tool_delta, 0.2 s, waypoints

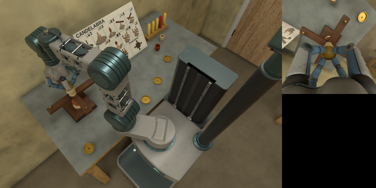R -333 710 479, 0 100 0, -85 0 -53, 34, tips 0 -27 156, 25 0 155, 0 25 155, -27 0 156. Base. Camera 938, 1 86 52, 100 -1 0

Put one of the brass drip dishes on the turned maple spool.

R500500508500500500486t500504499i490500496m500490496r509500496 B501500500
